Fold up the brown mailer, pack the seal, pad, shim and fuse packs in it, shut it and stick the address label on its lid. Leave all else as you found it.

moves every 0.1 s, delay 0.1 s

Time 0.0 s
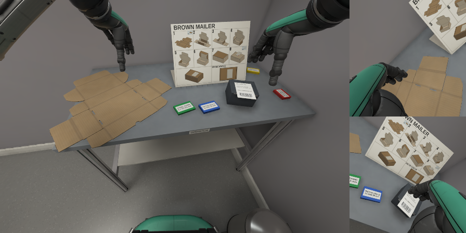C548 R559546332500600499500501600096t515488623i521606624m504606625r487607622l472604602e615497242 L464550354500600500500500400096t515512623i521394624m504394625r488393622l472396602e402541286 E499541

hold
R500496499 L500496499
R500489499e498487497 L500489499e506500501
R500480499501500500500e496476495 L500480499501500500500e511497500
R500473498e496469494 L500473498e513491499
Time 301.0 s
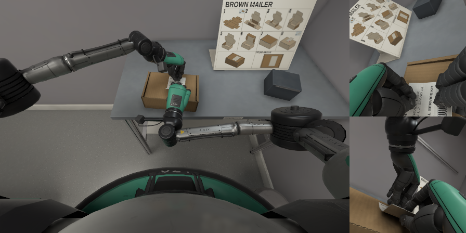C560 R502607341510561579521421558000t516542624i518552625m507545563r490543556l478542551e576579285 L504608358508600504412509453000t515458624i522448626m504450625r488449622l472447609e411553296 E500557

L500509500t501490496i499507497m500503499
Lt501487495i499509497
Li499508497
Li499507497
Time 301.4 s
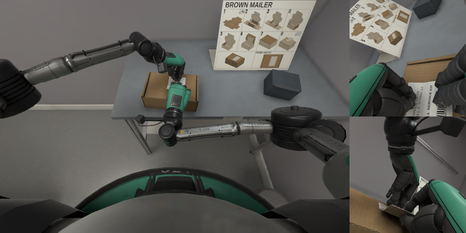C560 R503607342510560579521421558000t516542624i517552625m507545563r490543556l478542551e576579285 L504608359508600504412509453000t515457623i521449626m504451625r488449622l472447609e411553296 E500557

Lt501488495
Lt501489495i500507497
Rt503509497i501491496 L500508501i500507497
Rt501503499i500497499 L500509501
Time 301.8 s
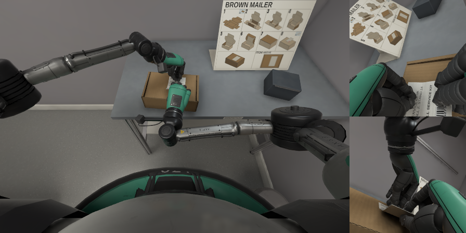C560 R503607341510561579521421558000t516542624i517552625m507545563r490543556l478542551e576579285 L504608358508600504412509453000t515457623i522449626m504451625r488449622l472447609e412553296 E500557

Rt500499500i500501500 L500509500t501489496
Rt500499500i500501500
Rt500498500i500502500 L500510500i498507497
Rt500498500i500502500 Lt501488496
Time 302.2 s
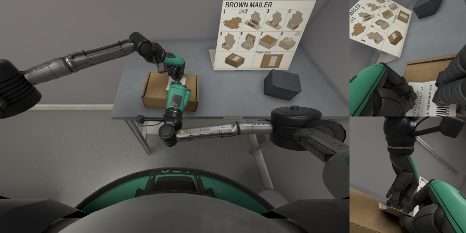C560 R502607341510561579521421558000t516540624i517554625m507545563r490543556l478542551e576579285 L504608359508600505412510453000t515456623i522449625m504451624r488449622l472447609e411554296 E500557

R500500501t500494500i499506500m500500502r500499501l500499501 Lt502488496i498508497
Rt500489500i499509500r500499502
Rt500488500i499508500m500499507r500498506l501498505
Rt500490500i499505500m500499504r500499504l501499504
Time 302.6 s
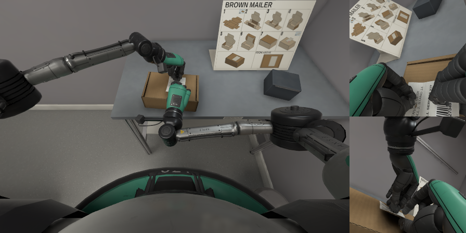C560 R503607342510561579521421558003t515534624i517559625m507545564r490542557l478541552e576579285 L504608359509600505412510453000t515456623i521449626m504451624r488449622l472447609e411554296 E500557

Rm500498505
Rt500495500i499501500m500499504r500498503l500500502
Rt499496500r500498503
Rm500500502r500499503l500500502
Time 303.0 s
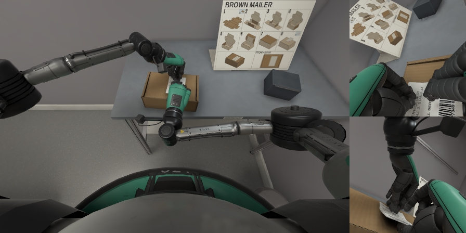C560 R503606342510560579521421558011t515527624i516564625m507542571r490540562l478540556e576579285 L504608359509600505412510453000t515456623i521449626m504451624r488449622l472447609e411554296 E500557

R499500498t499497501m500501502l500500502
R500501492r500501502
R499501484t500499501e501511490
R498501477t500499501l501500501e501519481
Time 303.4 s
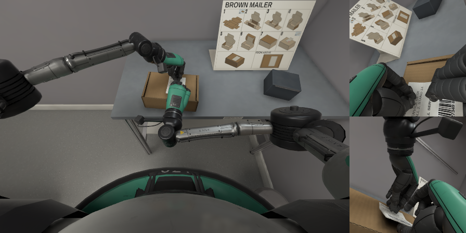C560 R502606340510560579521421558013t515526624i515565625m507543573r490540565l478540558e576580285 L504608359509600505412510453000t515456623i521449626m504451625r488449622l472447609e412554297 E500557

R501499473t500500501e504522475
R517491472e519518469
R535483475t500499500e536512462
R546477482t500502499e546504459
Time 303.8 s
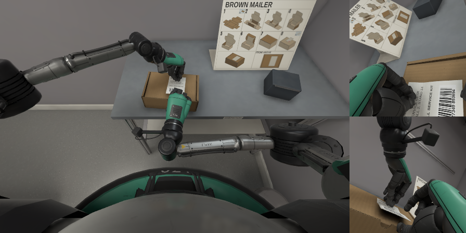C560 R504605328510561579521421558013t515526625i515565625m507543574r490540566l479540559e579587275 L504608359509600505412510453000t515456623i521448626m504451625r488449622l472447609e412554296 E500557

R547476488t500503499e545494464
R531484495t500502500
R513494500501501500500
R502500502
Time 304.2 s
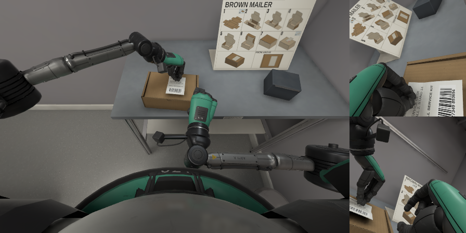C560 R520596322509561579521422559011t515529624i515565625m507543574r490540566l479540559e595586262 L504608359508600505412510453000t515456623i521449626m504451625r488449622l472447609e411554297 E500557

hold
L500511500
hold
R501501503
R501501504
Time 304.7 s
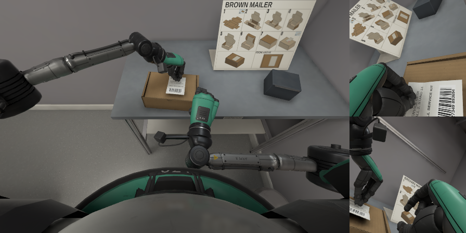C560 R520596322510561579521421558010t515529625i515565625m507543574r490540566l479540559e596586262 L504608359509600505412510453000t515456623i521448626m504451625r488449622l472447609e411554297 E500557

R501501504
hold
hold
hold
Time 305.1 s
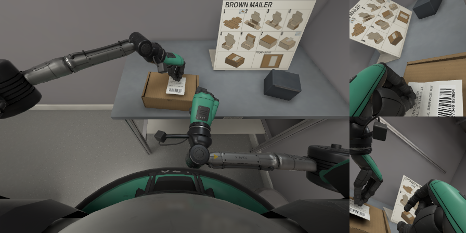C560 R520596323510561579521421558010t515529625i515565625m507543574r490540566l479540559e596586262 L504608359509600505412510453000t515456623i521448626m504451625r488449622l472447609e411554296 E500557

L500501501
L500501498
L499499483
L497498468
